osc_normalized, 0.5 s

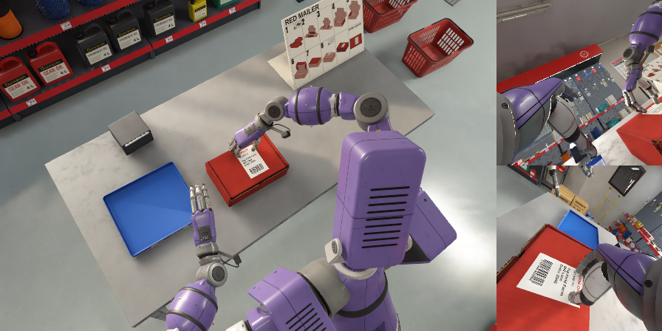R 549 -67 98, 0 1 -100, 22 98 1, 42, tips 15 19 124, 21 76 126, 4 76 125, -12 76 122. L 436 177 192, 78 -33 -52, -48 20 -85, 96, tips 15 12 123, 21 -105 124, 4 -107 125, -12 -107 121. Base. Camera 89 331 1235, 32 -29 -90, -58 -81 6

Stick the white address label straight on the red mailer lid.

[0.003, -0.016, 0.090, 0.000, 0.000, 0.000, 0.05, -0.009, -0.008, 0.003, 0.000, 0.000, 0.000, 0.002, 0.001, 0.006, 0.000, 0.000, 0.000, 0.000, 0.000, 0.000, 0.000, 0.000, 0.000, -1.00, 0.000, 0.000, 0.000, 0.000, 0.000, 0.000, 0.000, 0.000, 0.000, 0.000, 0.000, 0.000, 0.000, 0.000, 0.000]
